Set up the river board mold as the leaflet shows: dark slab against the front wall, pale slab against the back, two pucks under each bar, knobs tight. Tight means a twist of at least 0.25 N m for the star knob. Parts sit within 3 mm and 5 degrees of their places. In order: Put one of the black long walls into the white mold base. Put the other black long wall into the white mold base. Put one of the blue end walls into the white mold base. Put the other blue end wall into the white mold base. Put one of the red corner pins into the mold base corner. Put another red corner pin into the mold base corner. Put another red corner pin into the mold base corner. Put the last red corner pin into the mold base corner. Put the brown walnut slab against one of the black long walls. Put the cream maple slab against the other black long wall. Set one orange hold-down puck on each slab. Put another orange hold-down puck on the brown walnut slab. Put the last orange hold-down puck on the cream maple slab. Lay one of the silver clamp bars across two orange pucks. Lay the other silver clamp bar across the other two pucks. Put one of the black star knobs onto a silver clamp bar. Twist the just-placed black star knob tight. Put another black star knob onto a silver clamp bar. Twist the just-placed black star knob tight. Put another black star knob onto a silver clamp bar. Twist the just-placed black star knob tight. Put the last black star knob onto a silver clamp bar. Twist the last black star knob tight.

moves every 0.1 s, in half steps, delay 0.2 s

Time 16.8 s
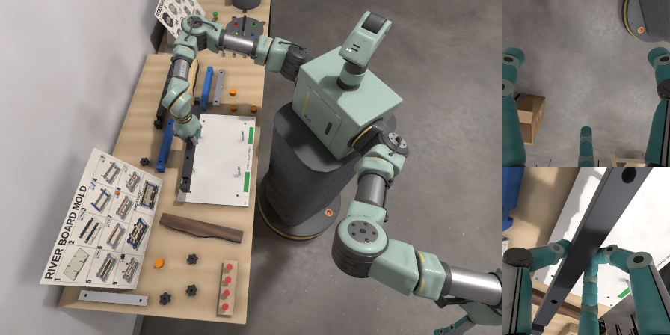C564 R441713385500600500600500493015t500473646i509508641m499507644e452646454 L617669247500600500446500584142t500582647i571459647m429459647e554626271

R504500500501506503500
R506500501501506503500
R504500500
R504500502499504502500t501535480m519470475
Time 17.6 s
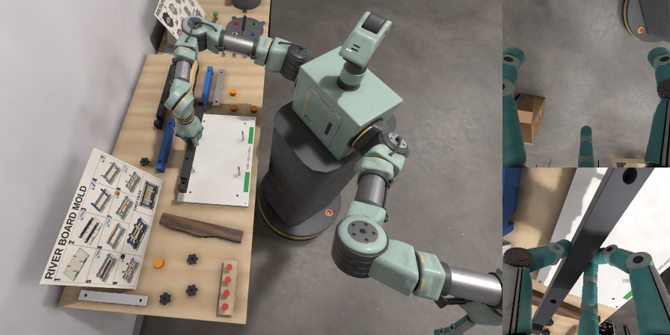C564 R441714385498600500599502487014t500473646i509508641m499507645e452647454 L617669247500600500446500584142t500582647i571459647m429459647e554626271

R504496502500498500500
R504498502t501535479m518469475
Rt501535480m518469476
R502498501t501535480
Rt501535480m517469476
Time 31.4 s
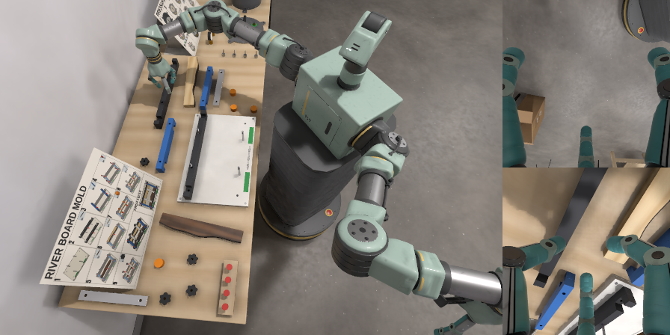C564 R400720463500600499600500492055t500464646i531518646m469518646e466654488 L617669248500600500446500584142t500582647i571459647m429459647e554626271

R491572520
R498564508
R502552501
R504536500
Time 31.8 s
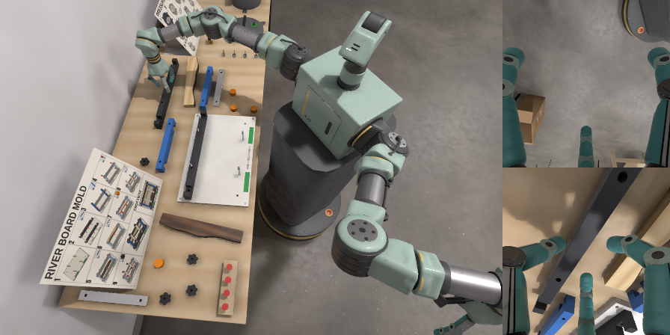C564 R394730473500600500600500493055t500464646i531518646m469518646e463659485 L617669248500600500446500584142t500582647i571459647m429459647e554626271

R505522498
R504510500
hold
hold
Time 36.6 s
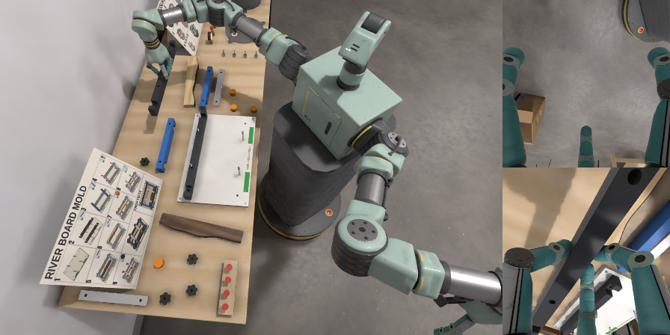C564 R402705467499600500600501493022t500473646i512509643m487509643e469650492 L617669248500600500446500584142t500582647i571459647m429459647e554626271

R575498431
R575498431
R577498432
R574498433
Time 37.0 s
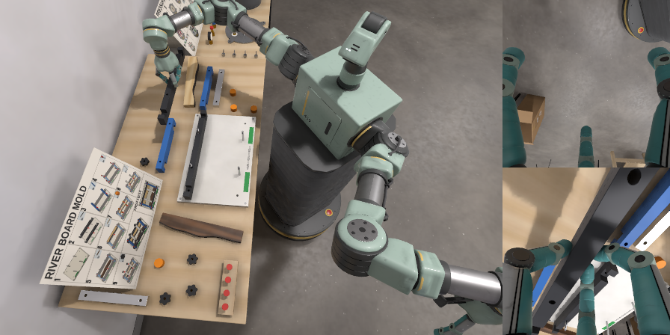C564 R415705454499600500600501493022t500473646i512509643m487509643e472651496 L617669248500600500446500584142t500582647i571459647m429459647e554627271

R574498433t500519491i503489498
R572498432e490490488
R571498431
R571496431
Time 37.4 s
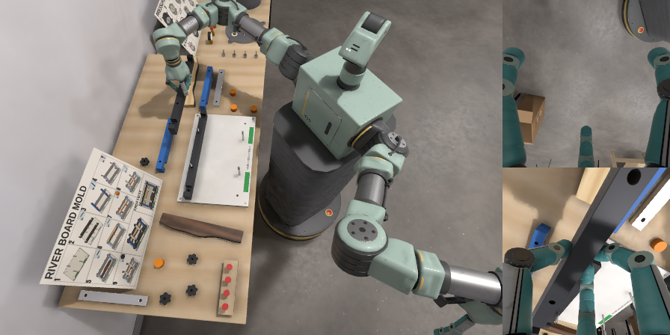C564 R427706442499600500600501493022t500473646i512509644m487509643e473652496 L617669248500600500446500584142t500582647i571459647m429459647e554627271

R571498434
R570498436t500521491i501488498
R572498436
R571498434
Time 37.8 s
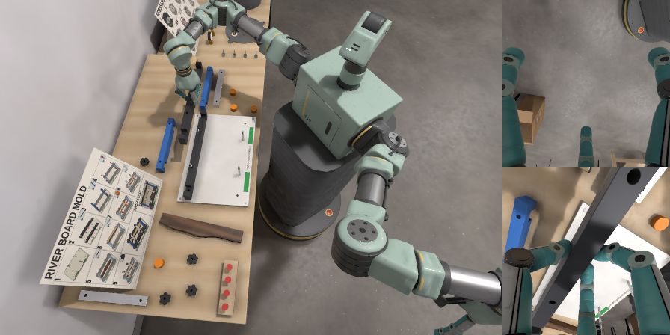C564 R438706431499600500600501493022t500473646i513508644m487509643e471651494 L617669248500600500446500584142t500582647i571459647m429459647e554626271

R571498434e471482457
R570498433t500519491i502489497
R569498435t500519492i503490498m497490499
R570496436
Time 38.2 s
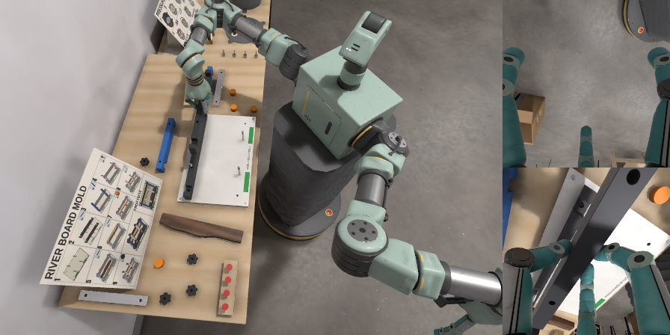C564 R450707420499600500600501493022t500473646i513508644m487509643e467649488 L617669248500600500446500584142t500582647i571459647m429459647e554626271

R570496436
R570494436
R569498435e465482420
R569500435
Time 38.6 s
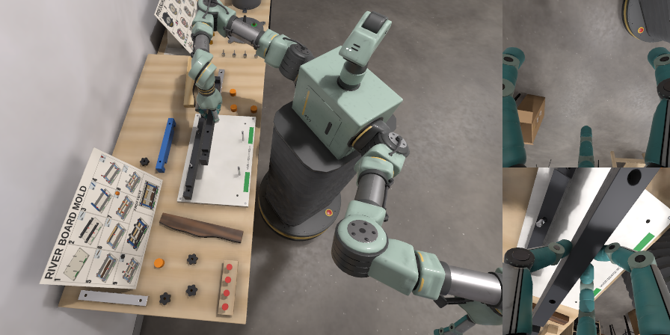C564 R461707409499600500600501493023t500473646i513509644m486509644e461646479 L617669248500600500446500584142t500582647i571459647m429459647e554626271

R569500435
R569498435
R570496436
R571496438
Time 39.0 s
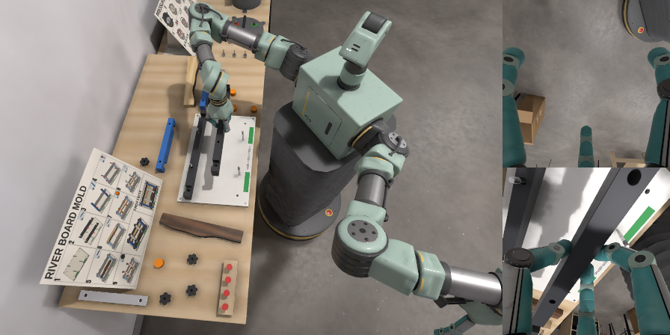C564 R472708398499600500600501493023t500473646i513509644m486509644e455644465 L617669247500600500446500584142t500582647i571459647m429459647e554627271

R568494444
R560496450
R546502461
R532514474
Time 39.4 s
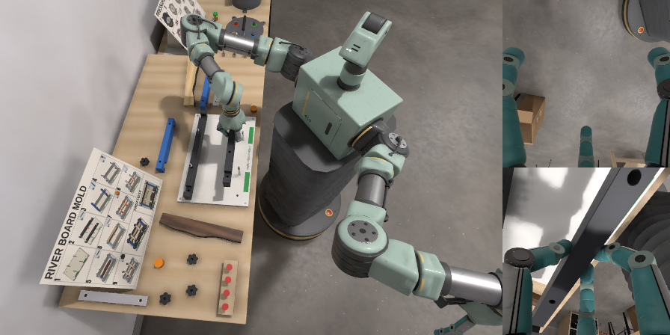C564 R482708388499600501600501493023t500473646i513509644m486509644e451643448 L617669247500600500446500584142t500582647i571459647m429459647e554626271

R518522487
R508524498e496514486
R504518502
R501510503
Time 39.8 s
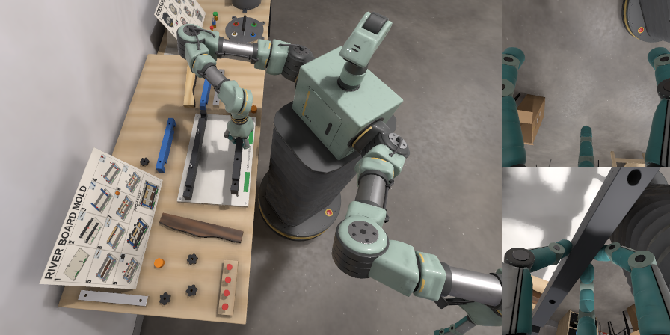C564 R489709381499600500600501493023t500473646i513509644m486509644e450644438 L617669247500600500446500584142t500582647i571459647m429459647e554626271

hold
hold
hold
hold
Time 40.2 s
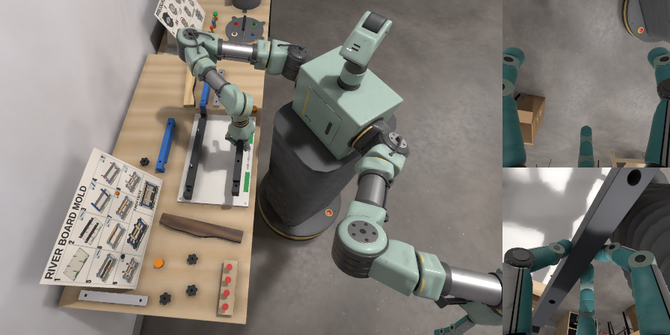C564 R490713381500600500600500493023t500473646i513509644m486509644e450645437 L617669247500600500446500584142t500582647i571459647m429459647e554626271

hold
R500496504
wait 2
R501496503
hold
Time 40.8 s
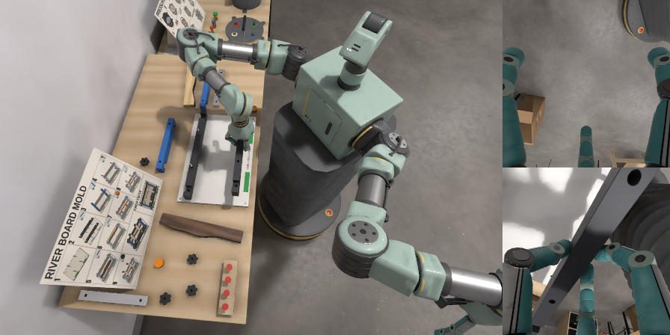C564 R490713381500600500600500493023t500473646i513509644m486509644e450645438 L617669247500600500446500584142t500582647i571459647m429459647e554626271

hold
R501498503
R501502503503502499500
R501504503504502500500
R501502503
R501500503
R501500503500500500500
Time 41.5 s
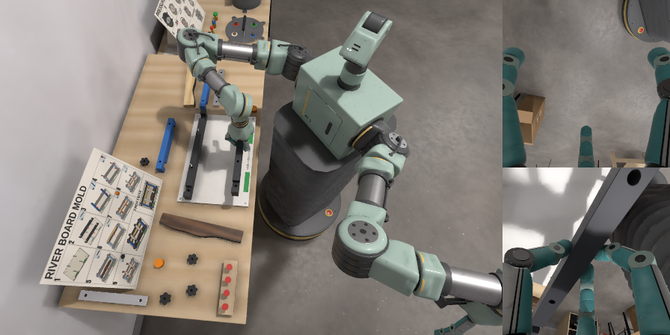C564 R490714381500600501600500493023t500473646i513509644m486509644e449646437 L617669247500600500446500584142t500582647i571459647m429459647e554626271

R501502503
R501502503
R501504503
R501504503
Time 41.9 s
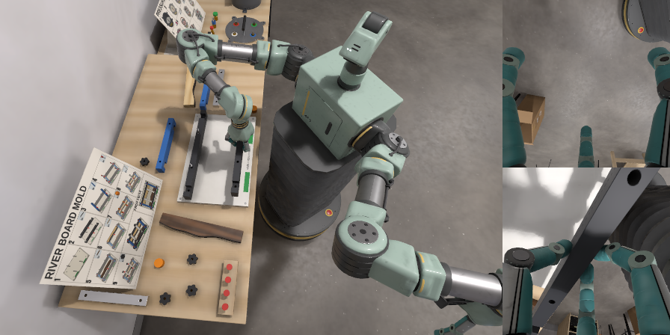C564 R489715381500600502600500492023t500473646i513509644m486509644e449646437 L617669247500600500446500584142t500582647i571459647m429459647e554626271

R501506503
R501506503
R501506503
R501504503
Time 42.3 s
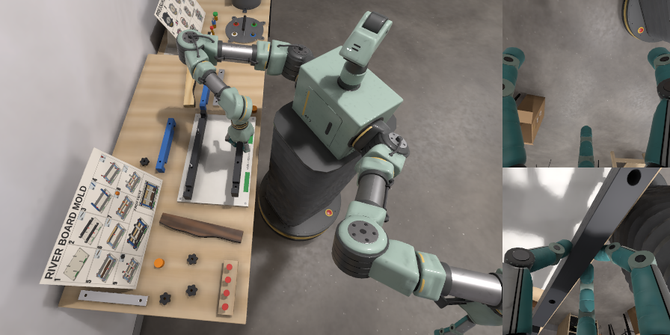C564 R489716381500600502600500492023t500474646i513509644m486509644e449647437 L617669247500600500446500584142t500582647i571459647m429459647e554626271

R501502503
R501500503
hold
R501498503
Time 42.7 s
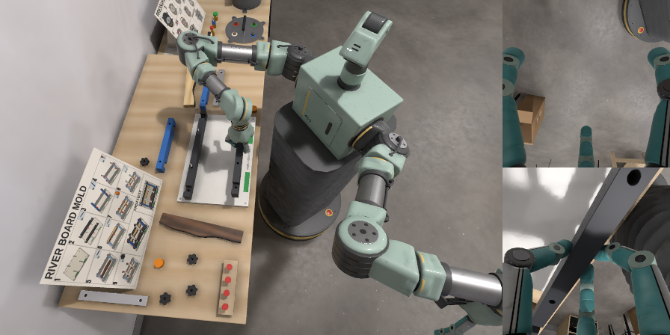C564 R489718381500600502600500492023t500474646i513509644m486509644e449648437 L617669247500600500446500584142t500582647i571459647m429459647e554626271

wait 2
R502496501
R503496499
R504498497501500503500
R504500500
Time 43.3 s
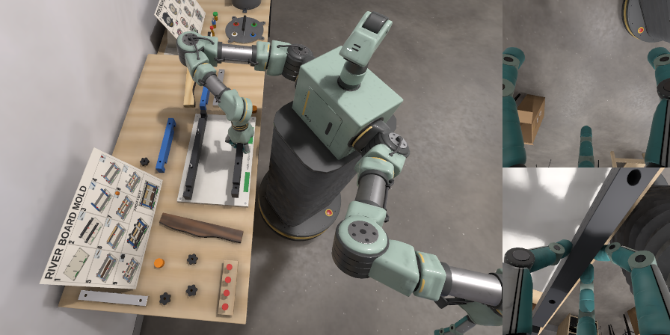C564 R489718381500600502600500492023t500474646i513509644m486509644e449649436 L617669247500600500446500584142t500582647i571459647m429459647e554626271

R504502502
R503502504
R501502503
R501504503
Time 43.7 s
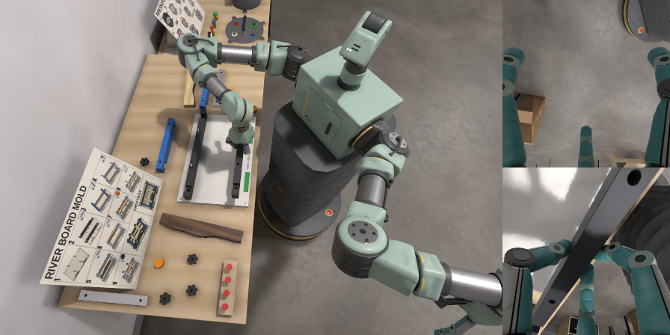C564 R490719381499600503600501492023t500474646i513509644m486509644e449649435 L617669247500600500446500584142t500582647i571459647m429459647e554626271

R501506503
R501508503
R501508503
R501510503
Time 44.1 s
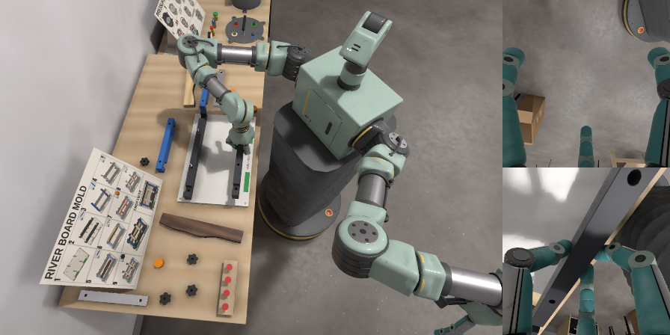C564 R490720381499600503600501492023t500474646i513509644m486509644e449650435 L617669247500600500446500584142t500582647i571459647m429459647e554626271

R502510501
R502510501
R502508501
R501510503
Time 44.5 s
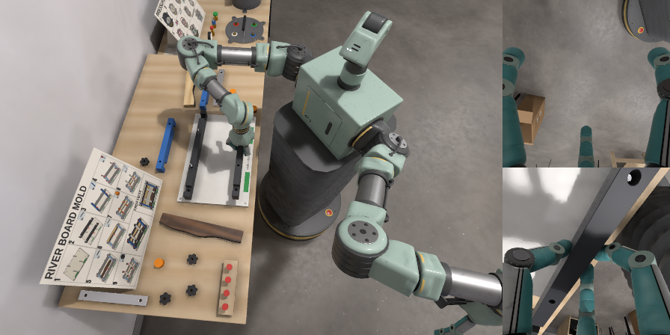C564 R490723381499600503600501492023t500474646i513509644m486509644e449652435 L617669247500600500446500584142t500582647i571459647m429459647e554626271

R501510503
R503512504
R503510504500500500500
R503510504
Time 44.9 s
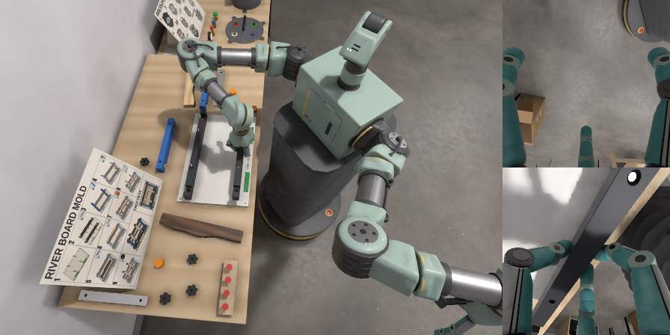C564 R490725381499600503600501492023t500474646i513509644m486509644e448653434 L617669247500600500446500584142t500582647i571459647m429459647e554626271

R501510503
R501510503
R501510503
R501510503
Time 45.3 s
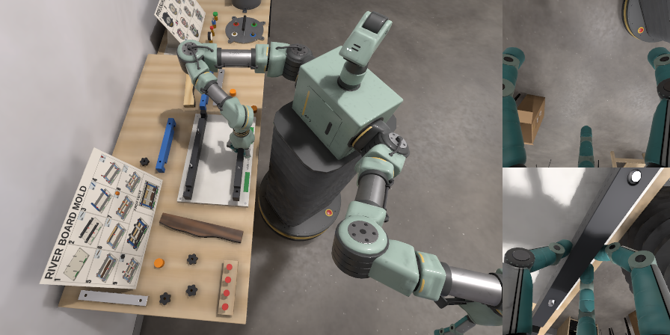C564 R490727381499600503600501492023t500474646i513509644m486509644e448655434 L617669247500600500446500584142t500582647i571459647m429459647e554626271

R501510503
R502508501
R504508502
R504510502
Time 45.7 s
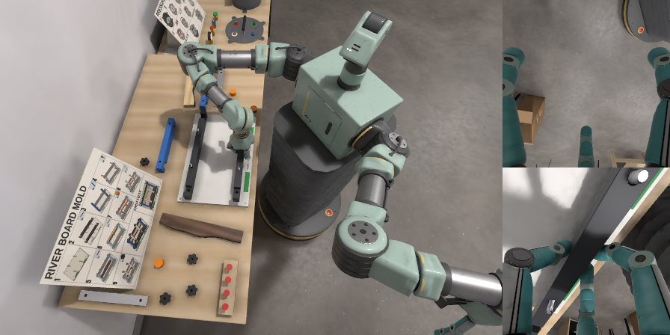C564 R490730381499600503600501492023t500474646i513509644m486509644e448657434 L617669247500600500446500584142t500582647i571459647m429459647e554626271

R503510504
R501510503
R499508502
R500506500
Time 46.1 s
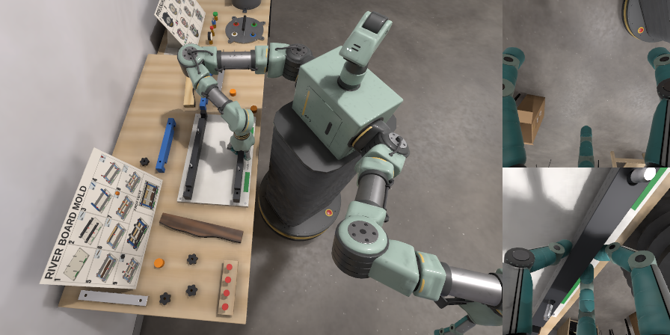C564 R490732381499600503600501492023t500473646i513509644m486509644e448659433 L617669247500600500446500584142t500582647i571459647m429459647e554626271

R500504500
R502502501
R502502501
hold
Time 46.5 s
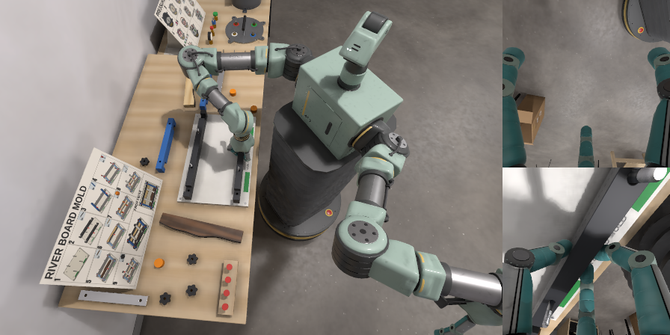C564 R490734381499600503600501492023t500473646i513509644m486509644e448660433 L617669247500600500446500584142t500582647i571459647m429459647e554626271

R501496503m499490498
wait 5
R502498501t500512496i500496499m500496499
Rt500502500i500499500m500499500
Rt500499500i501500500m499500500
Rt500498499i503501500m497501500
Rt500497499i504501500m496501500
Rt500495500i510504501m490504501
Rt500491500i514507502m486507502
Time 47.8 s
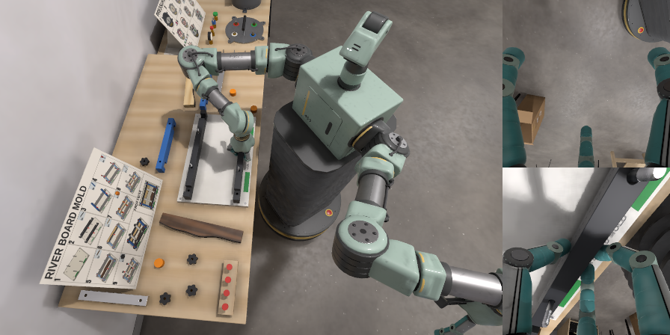C564 R490734381499600503600501492025t500471647i514510644m486510644e448660433 L617669247500600500446500584142t500582647i571459647m429459647e554626271

Rt500495500i512506502m488506502
hold
Rt500501500i504502501m496502501
hold
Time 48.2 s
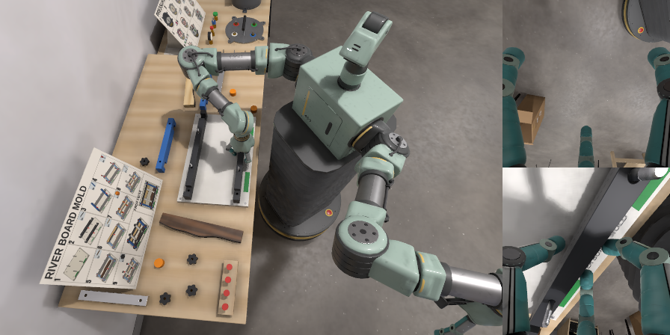C564 R490734381499600503600501492050t500463646i527516646m473516646e448660433 L617669247500600500446500584142t500582647i571459647m429459647e554626271

hold
R501490503
R501480503
R501462503m499500500
R501448503
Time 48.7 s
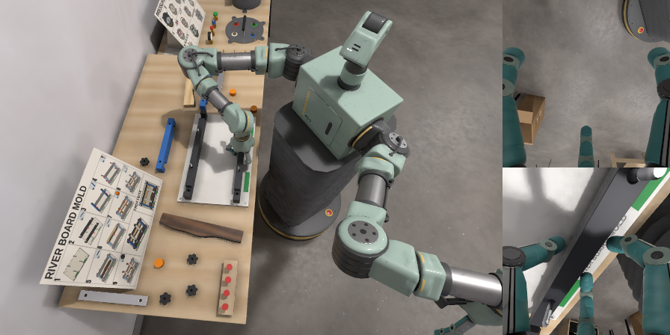C564 R490733381499600503600501492055t500464646i530518646m470518646e448660433 L617669247500600500446500584142t500582647i571459647m429459647e554626271

R501434503
R500428504
R487426507
R471430512
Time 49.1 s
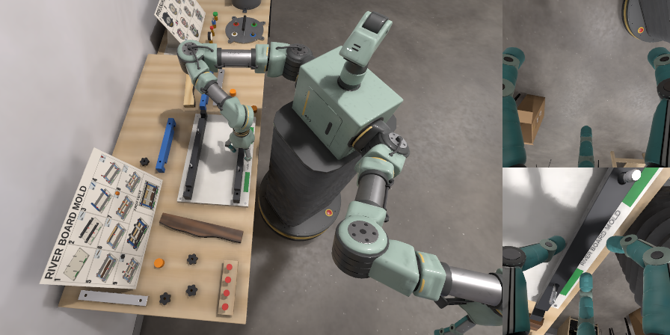C564 R490725381499600503600501492055t500464646i530518646m469518646e448655434 L617669247500600500446500584142t500582647i571459647m429459647e554626271

R442446515
R420464519
R399482523498500499500
R388492527
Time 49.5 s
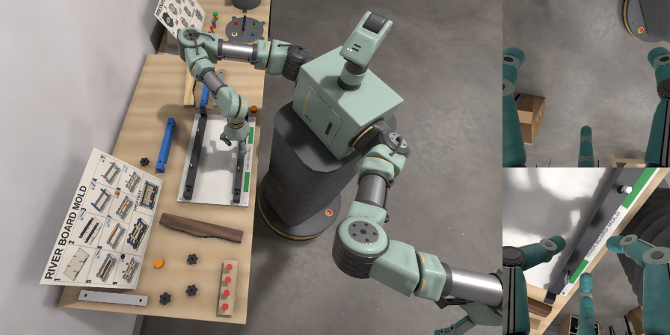C564 R484714382499600503600501493055t500464646i530518646m469518646e449647439 L617669247500600500446500584142t500582647i571459647m429459647e554626271

R387498526
R389500525
R388500524499498502500
R385498525
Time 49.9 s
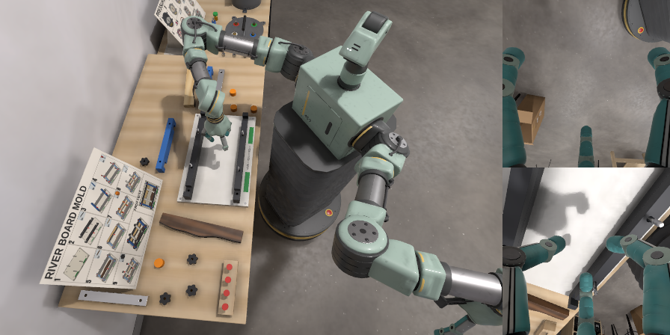C564 R466713386500600502600500493055t500464646i530518646m469518646e451646452 L617669247500600500446500584142t500582647i571459647m429459647e554626271

R382496526e507494522
R383496524499500502500
R385496525
R386498523
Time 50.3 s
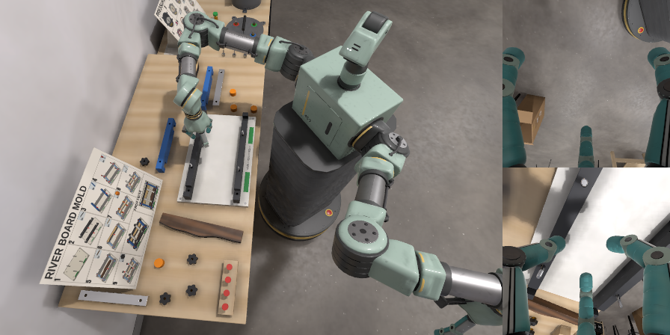C564 R447713390500600501600500493055t500464646i530518646m469518646e453646458 L617669247500600500446500584142t500582647i571459647m429459647e554626271

R387500526499500502500
R387500526
R389502525
R395506523499500502500
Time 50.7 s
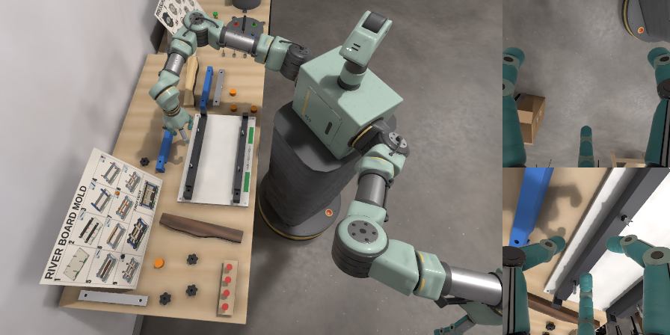C564 R430713393500600501600500493055t500464646i530518646m469518646e453646459 L617669247500600500446500584142t500582647i571459647m429459647e554626271

R413524519
R434546513
R458568507
R476582503499500502500
